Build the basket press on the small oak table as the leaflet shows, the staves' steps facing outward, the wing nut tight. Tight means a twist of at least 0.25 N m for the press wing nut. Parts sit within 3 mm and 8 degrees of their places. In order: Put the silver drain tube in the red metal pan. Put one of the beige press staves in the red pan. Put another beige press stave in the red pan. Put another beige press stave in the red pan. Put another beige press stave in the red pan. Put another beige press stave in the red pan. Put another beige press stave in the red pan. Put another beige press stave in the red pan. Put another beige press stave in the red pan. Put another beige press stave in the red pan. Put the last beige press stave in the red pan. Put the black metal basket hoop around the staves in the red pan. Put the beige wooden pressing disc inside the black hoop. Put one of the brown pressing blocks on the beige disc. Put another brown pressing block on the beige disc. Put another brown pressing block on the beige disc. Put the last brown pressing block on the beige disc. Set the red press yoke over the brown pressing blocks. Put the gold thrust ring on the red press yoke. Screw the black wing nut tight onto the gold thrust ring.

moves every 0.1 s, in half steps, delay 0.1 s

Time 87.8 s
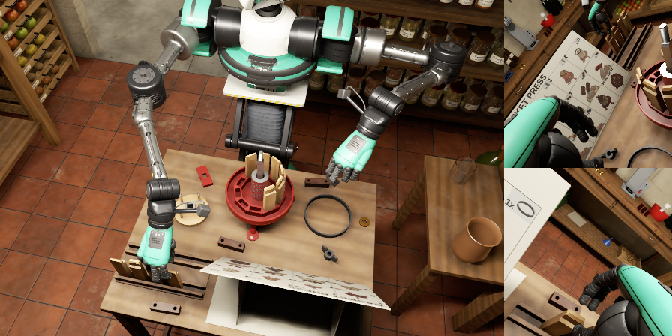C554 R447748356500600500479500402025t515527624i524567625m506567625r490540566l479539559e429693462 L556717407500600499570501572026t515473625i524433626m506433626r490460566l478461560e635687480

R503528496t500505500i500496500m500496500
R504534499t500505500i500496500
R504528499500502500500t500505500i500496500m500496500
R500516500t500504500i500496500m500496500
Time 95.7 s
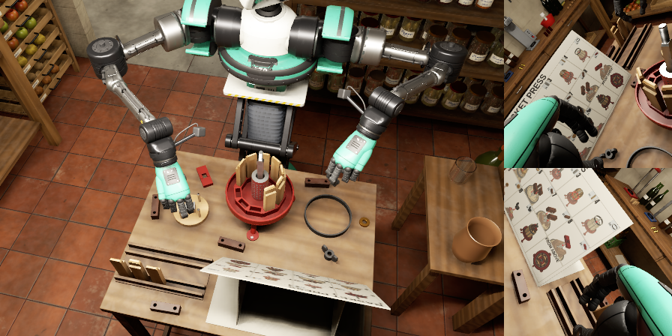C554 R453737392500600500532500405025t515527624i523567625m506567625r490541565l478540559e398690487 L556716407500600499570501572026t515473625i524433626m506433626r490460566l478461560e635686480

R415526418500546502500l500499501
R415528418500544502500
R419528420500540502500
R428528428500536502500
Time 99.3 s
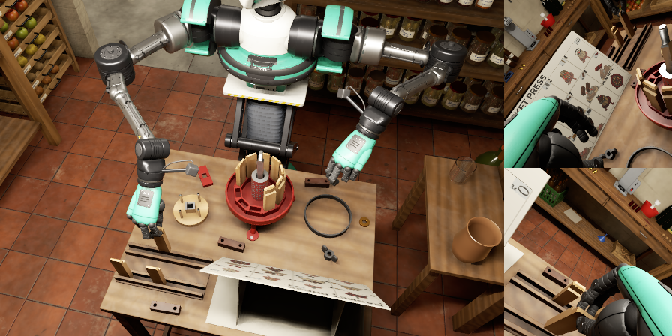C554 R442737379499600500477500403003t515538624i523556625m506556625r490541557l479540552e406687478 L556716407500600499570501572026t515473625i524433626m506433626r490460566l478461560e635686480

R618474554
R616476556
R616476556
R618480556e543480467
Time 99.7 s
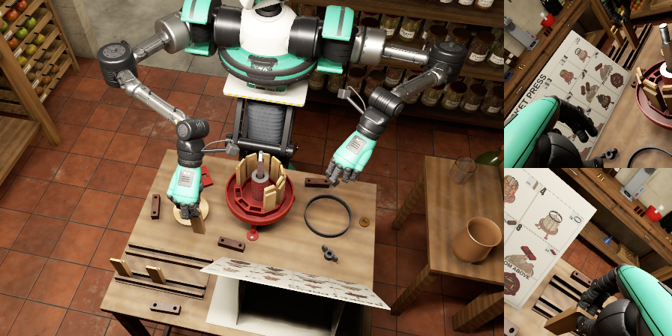C554 R466732390500600500478500402003t515538624i523556625m506556625r490543556l478541551e410684475 L556717407500600499570501572026t515473625i524433626m506433626r490460566l478461560e635686480

R618482554e553476463
R613490549
R606496546
R579506537
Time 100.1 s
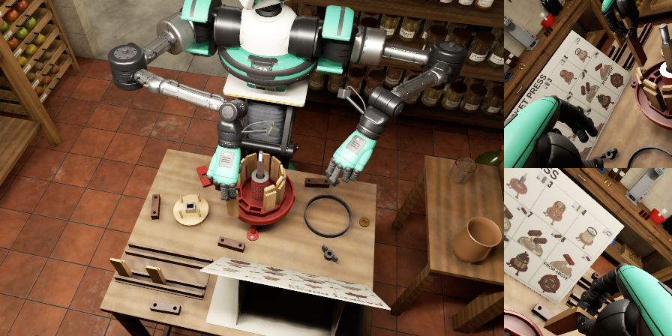C554 R490728401500600501478501402003t515538624i523556625m506556625r490543556l478541551e420681467 L556716407500600499570501572026t515473625i524433626m506433626r490460566l478461560e635686480

R550510525
R522508512
R507502505
R500500502500498500500
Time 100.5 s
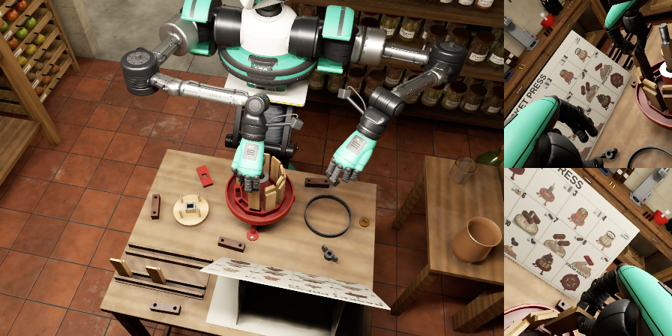C554 R502730407500600501478501402003t515538624i523556625m506556625r490543556l478541551e427681463 L556717407500600499570501572026t515473625i524433626m506433626r490460566l478461560e635686480

hold
R500500500
R502502500500500502500
R506504501497498504500
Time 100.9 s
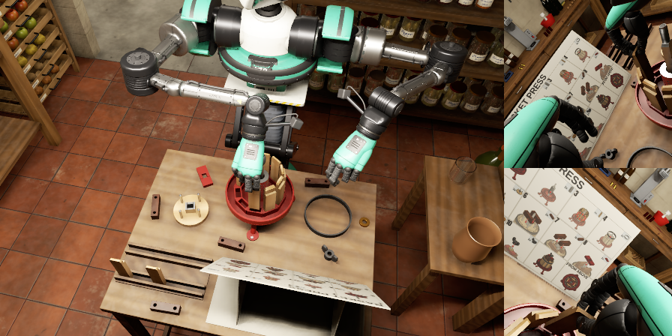C554 R502730407500600501479501402003t515538624i523556625m506556625r490543556l478541551e427681463 L556717407500600499570501572026t515473625i524433626m506433626r490460566l478461560e635686480

R506508503
R506508503495498503500
R504510503
R502510502
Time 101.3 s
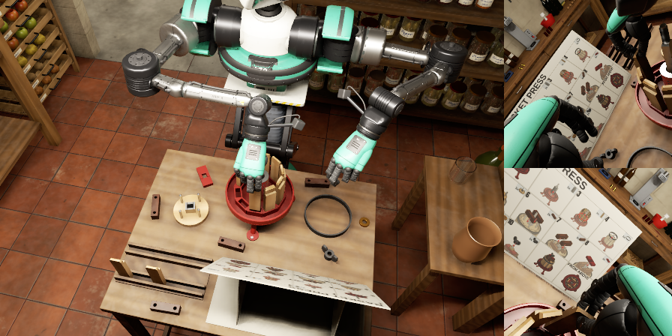C554 R503731407497600499480498402003t515538624i523556625m506556625r490543556l478541551e428682463 L556717407499600499570501572026t515473625i524433626m506433626r490460566l478461560e635686480

R500510500
R498510500
R498510500
R500512500
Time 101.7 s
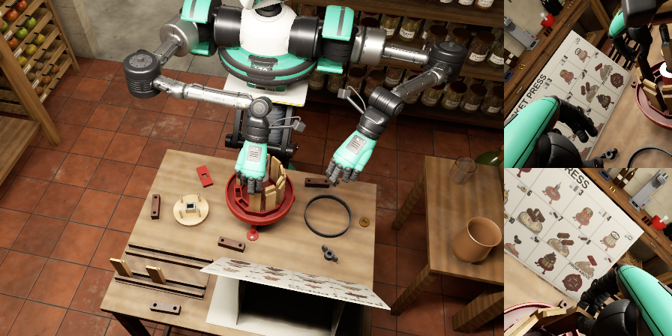C554 R503734408497600498480498402003t515538624i523556625m506556625r490543556l478541551e429683463 L556717407500600499570501572026t515473625i524433626m506433626r490460566l478461560e635686480

R500510500
R500510500e500498500
R500510502
R500510502
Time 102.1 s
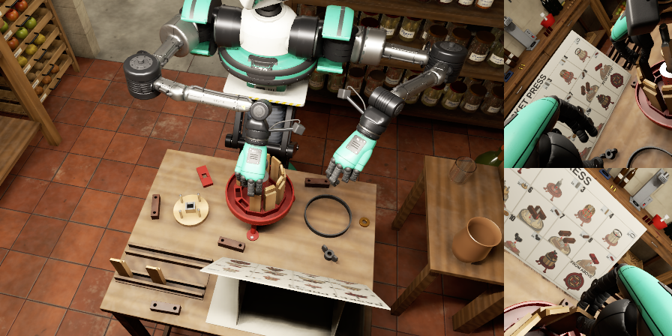C554 R503736408497600498480498402003t515538624i523556625m506556625r490543556l478541551e429683463 L556717407500600499570501572026t515473625i524433626m506433626r490460566l478461560e635686480

R500510500
R500510500
hold
R500500500
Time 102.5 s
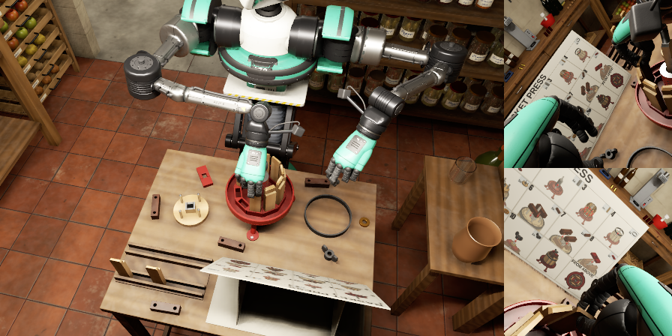C554 R503738408497600498480497402003t515538624i523556625m506556625r490543556l478541551e429684463 L556716407500600499570501572026t515473625i524433626m506433626r490460566l478461560e635687480

hold
hold
R500500500
hold
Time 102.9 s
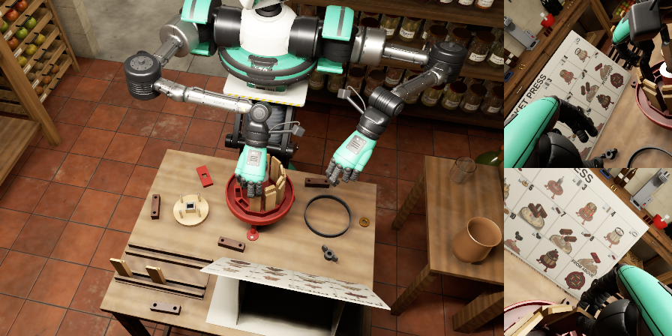C554 R503738408497600498480498402003t515538624i523556625m506556625r490543556l478541551e429684463 L556717407500600499570501572026t515473625i524433626m506433626r490460566l478461560e635687480

hold
Rt501511496i499494498m500494497l500501500
R500498500t500504499i500498499m500498499
Rt500499500i500501500m500501500l500499500
R500496502t500499500l500499500
R500482502t500499500i500502500m500502500
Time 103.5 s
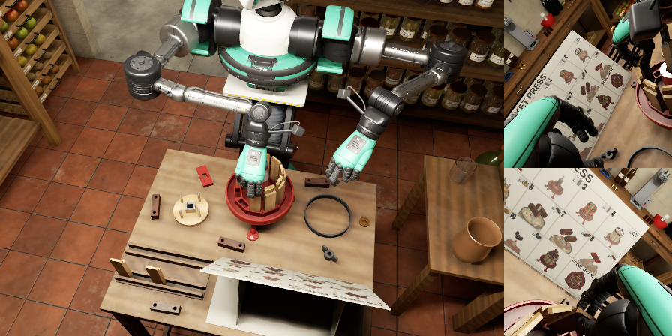C554 R503737408497600498480498402006t515536624i523557625m506557625r490543556l478541551e429684463 L556717407500600499570501572026t515473625i524433626m506433626r490460566l478461560e635687480

R496468497t500498500i500502500m500502500
R475462483t500495500i500505500m500505500r500499501l501500501
R448468464t500491500i500508500m500508500r500498504l501500503
R422484447502500498500i500507500m500507500l501499503
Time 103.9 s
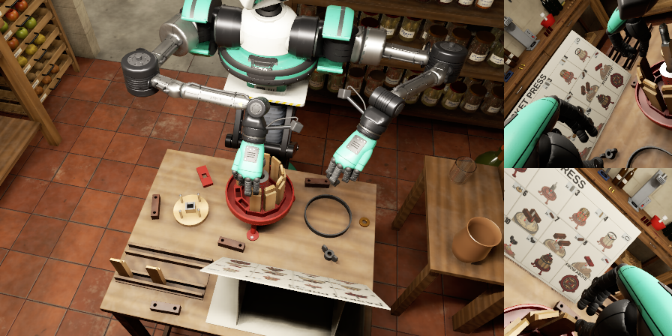C554 R500731405497600498480498402013t515533624i523561625m506561625r490542556l478541551e427682463 L556717407499600499570501572026t515473625i524433626m506433626r490460566l478461560e635687480

R406500436r500499507l501499506e455506524
R401516431i500502500m500502500r500499505l500499504e459512523
R403524431500500498500r500499504e468516519
R405526432r500500502l500500502e472514519
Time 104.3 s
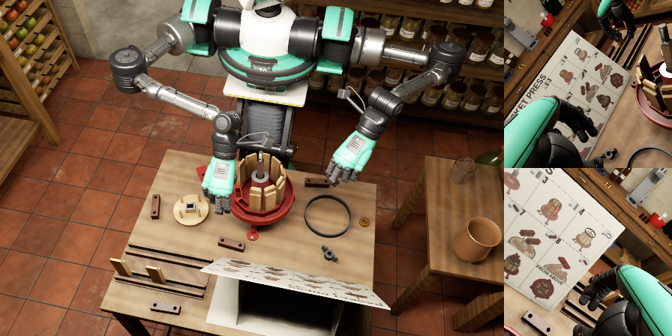C554 R481732392498600500480499402025t515527624i523567625m506567625r490540563l478539557e419683468 L556717407500600499570501572026t515473625i524433626m506433626r490460566l478461560e635687480

R403526431r500500502
R403526431500502500500
R405528432l500500501
R405530432
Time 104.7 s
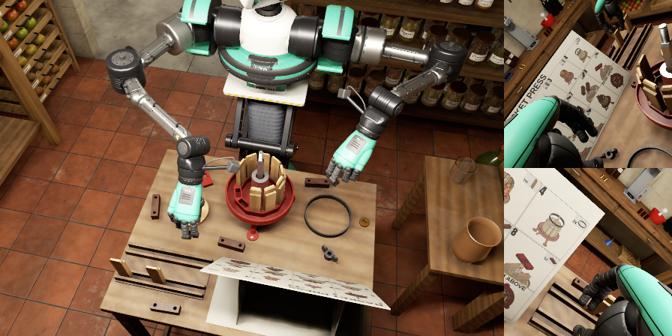C554 R461738378499600501479501402025t515527624i523567625m506567625r490540566l478539559e415686470 L556717407499600499570501572026t515473625i524433626m506433626r490460566l478461560e635686480

R405532432498500498500
R410532435
R419530443
R441528457
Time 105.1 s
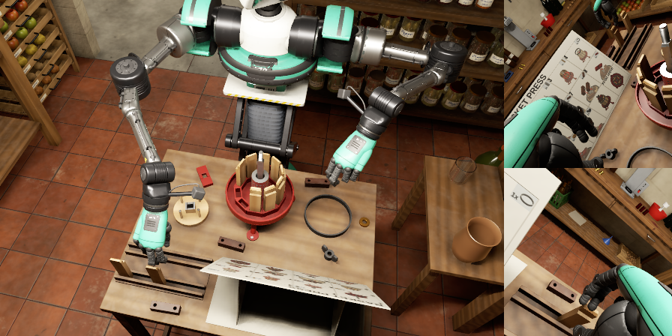C554 R442745364500600501479501402025t515527624i523567625m506567625r490540566l478539559e417691469 L556717407500600499570501572026t515473625i524433626m506433626r490460566l478461560e635686480

R464522473500502500500
R486514487
R497504495
R500500500498500502500
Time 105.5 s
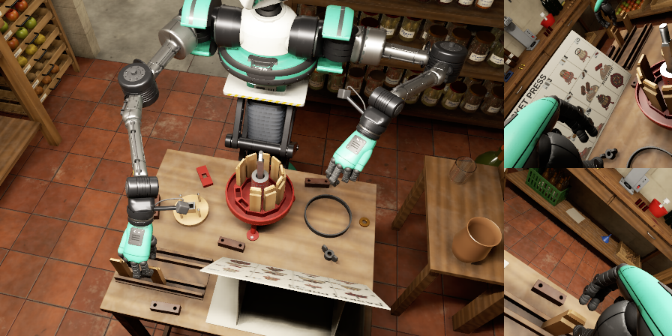C554 R435749359500600502479502402025t515527624i523567625m506567625r490540566l478539559e423694466 L556717406500600499570501572026t515473625i524433626m506433626r490460566l478461560e635686480

hold
hold
R500512500t500503500i500498500m500497500
R500526498t500505500i500496500m500495500
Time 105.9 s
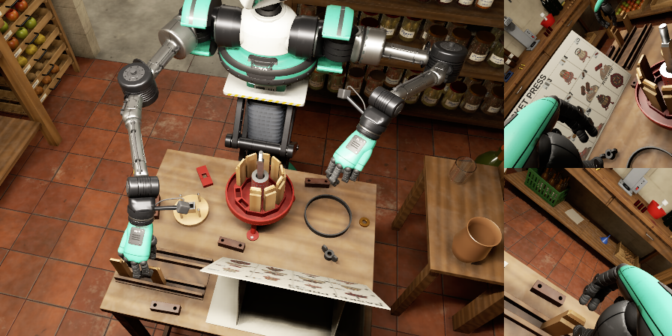C554 R435749359500600501479501402025t515527624i523567625m506567625r490540566l478539559e422694466 L556717407500600499570501572026t515473625i524433626m506433626r490460566l478461560e635686480

R502532498500498500500t500505500m500495500e507508497
R502526498t500505500i500496500m500495500
R500514500t500505500i500496500m500495500
Rt500504500i500496500m500495500
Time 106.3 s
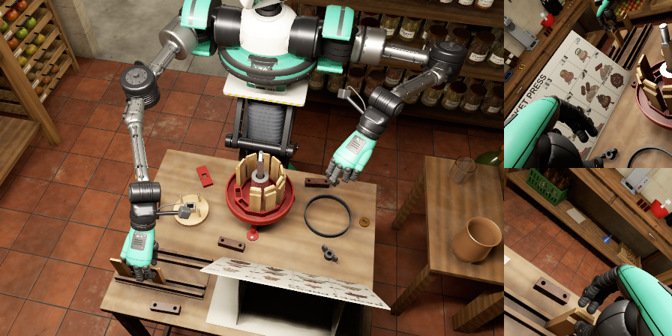C554 R435755358500600501480501402014t515532624i523562625m506561625r490540566l478539559e423696465 L556717407500600499570501572026t515473625i524433626m506433626r490460566l478461560e635686480

Rt500505500i500495500m500495500
Rt500505500i500495500m500495500
Rt500505500i500495500m500497500
Rt500502499i500498500
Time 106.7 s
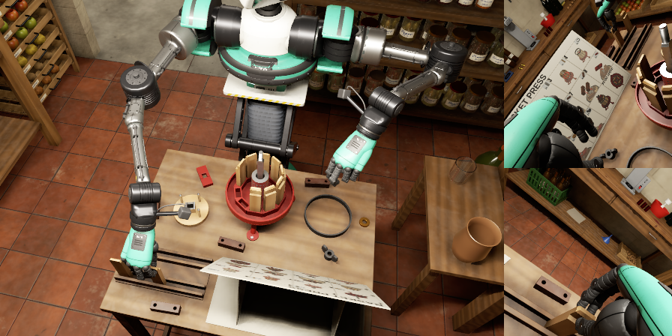C554 R435755358500600501480501402005t515536625i524557626m506556626r490540566l478539559e423696465 L556717407500600499570501572026t515473625i524433626m506433626r490460566l478461560e635686480

Rt501507497i500498499m500496498l501500500
Rt501513495i499495497m500494496r500500497l501500498
Rt502517494i499493497m499492496
Rr500500497l501500497
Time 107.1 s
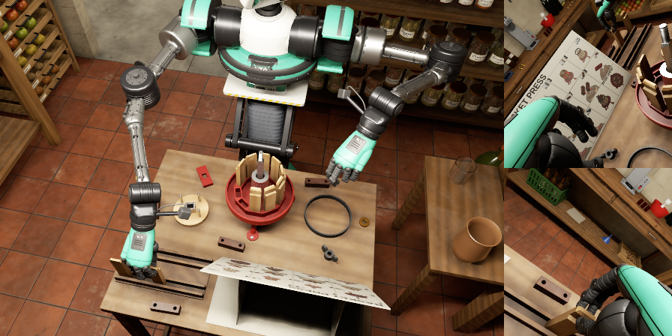C554 R435755358500600501480501402004t515537624i524556625m507555625r490540564l479539558e423696465 L556717407500600499570501572026t515473625i524433626m506433626r490460566l478461560e635686480

Rr500500497
Rr500500497l500500498
R502498500r500500497l500500498
R502486500
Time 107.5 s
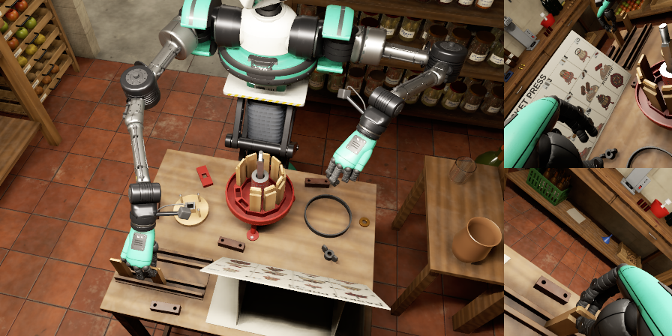C554 R435755358500600501480501402003t515538624i524556625m506555626r490540561l479539555e423696465 L556717407500600499570501572026t515473625i524433626m506433626r490460566l478461560e635686480

R502472500r500501497l500501498
R500456502
R503448505500496500500l500501498
R520450524500480500500r499501498l500501498
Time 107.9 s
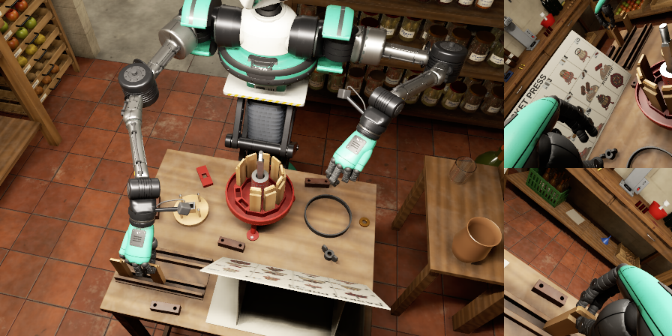C554 R435749359499600501480501402003t515538624i524556625m506555626r490541558l479540553e423694466 L556717407500600499570501572026t515473625i524433626m506433626r490460566l478461560e635686480

R540456546500460500500
R557466565502446498500e442488540
R566468575502438498500r500502499l500501499
R567474577502434498500
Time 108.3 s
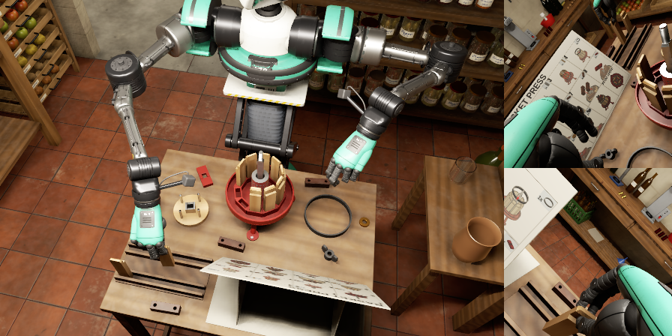C554 R444740368499600501509501400003t515538624i524556625m506555626r490541556l478541551e414691471 L556717407499600499570501572026t515473625i524433626m506433626r490460566l478461560e635686480

R568474573500434498500
R566476571500434498500
R566478573502434498500
R566480573502434498500e490500510
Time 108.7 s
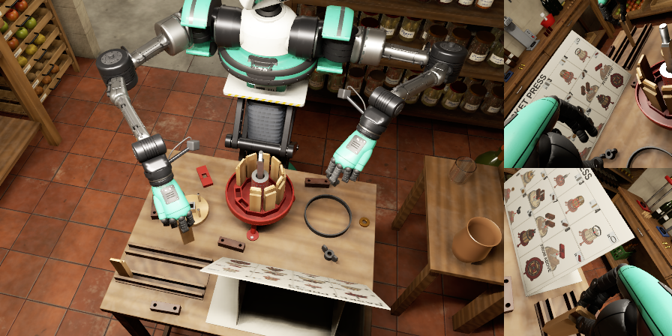C554 R458735384499600500553501415003t515538624i524556625m506555626r490543556l478542551e406692478 L556717407499600499570501572026t515473625i524433626m506433626r490460566l478461560e635687480

R564478573502436498500
R566478573502436498500
R566482573502434498500
R568486573502434498500
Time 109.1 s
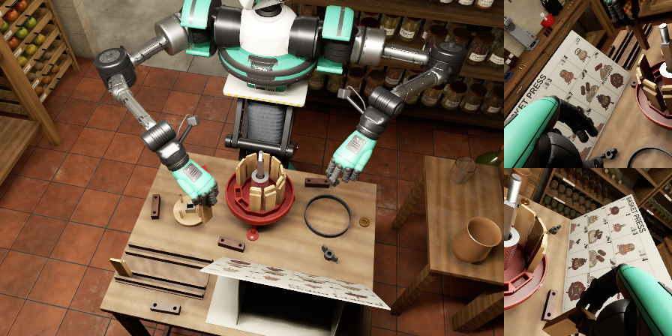C554 R471731399499600501585501448003t515538624i524556625m506555626r490543556l478542551e405692479 L556717407499600499570501572026t515473625i524433626m506433626r490460566l478461560e635687480

R568488573502434498500
R570494576502436498500e520502481
R568500573500442500500
R551506556500454500500
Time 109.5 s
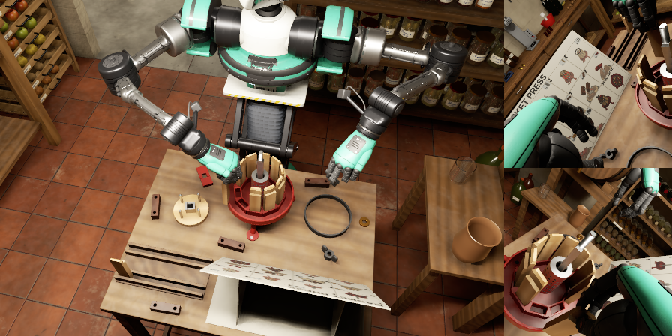C554 R485729414500600501600500491003t515538624i524556625m506555626r490543556l478542551e407694477 L556716407500600499570501572026t515473625i524433626m506433626r490460566l478461560e635687480

R530510534502468498500
R512508514502484498500
hold
Rt501515495i498493497
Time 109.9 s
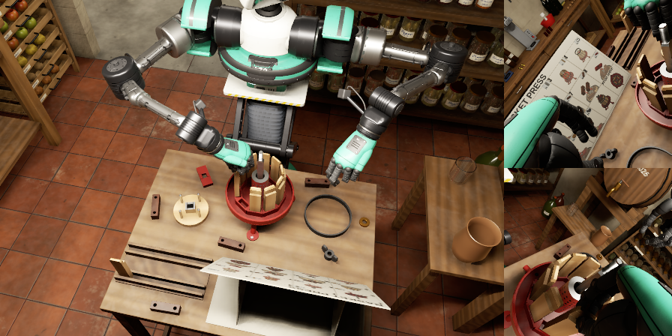C554 R491730420500600501599500510003t515538624i524556625m506555626r490543556l478542551e410695474 L556717407500600499570501572026t515473625i524433626m506433626r490460566l478461560e635687480

hold
hold
R502502502500498498500
R504506503500494498500
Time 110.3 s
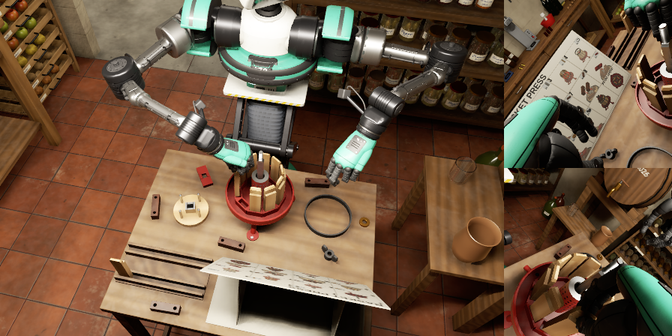C554 R491730421500600501599500510003t515538624i524556625m506555626r490543556l478542551e410695474 L556717407499600499570501572026t515473625i524433626m506433626r490460566l478461560e635687480

R501508504499494496500
R501506504499494496500
R501508504500496498500
R502510502
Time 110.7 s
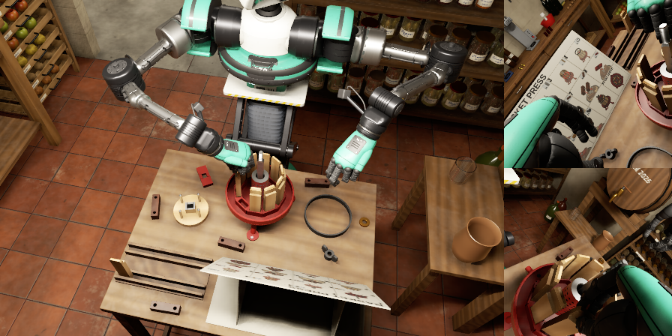C554 R491732421503600501599497515003t515538624i524556625m506555626r490543556l478542551e410697474 L556717407500600499570501572026t515473625i524433626m506433626r490460566l478461560e635687480

R500512502
R500510500
R500510500
R500510500
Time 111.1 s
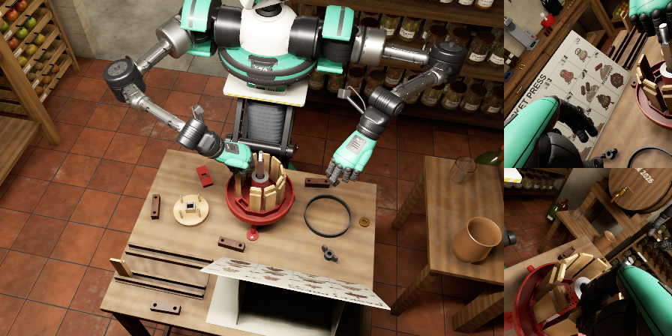C554 R491734421502600501599497515003t515538624i524556625m506556626r490543556l478542551e410698475 L556717407500600499570501572026t515473625i524433626m506433626r490460566l478461560e635687480

R500512500
R500512500
R500512500
R500510502
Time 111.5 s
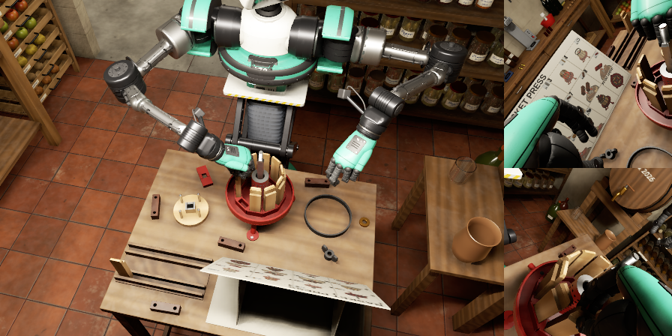C554 R491737421502600501599497515003t515538624i524556625m506556626r490543556l478542551e410699475 L556717407500600499570501572026t515473625i524433626m506433626r490460566l478461560e635687480

R500510502
R500510500
R500500500
hold
